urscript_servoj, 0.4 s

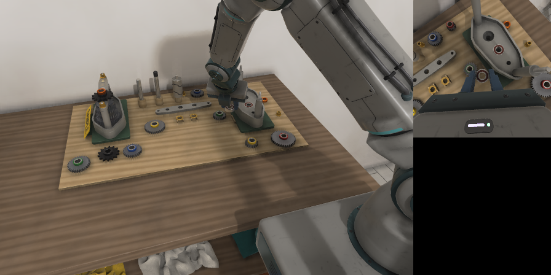R joints -43 44 -28 107 -20 16 -105, 615 122 81, 42 -27 -87, -53 -85 0, 31. Torso joints 555. Base. Camera -132 403 613, 74 -20 -64, -27 -96 -1
servoj([-0.7495, 0.7719, -0.4927, 1.8669, -0.3488, 0.2839, -1.8258])
rq_move(184)
set_torso([0.555])
set_base([0.000, 0.000, 0.0000])

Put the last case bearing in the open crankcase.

servoj([-0.4970, 0.7520, -0.3683, 1.7128, -0.3626, 0.3698, -1.9955])
rq_move(255)
set_base([0.000, 0.000, -0.0001])
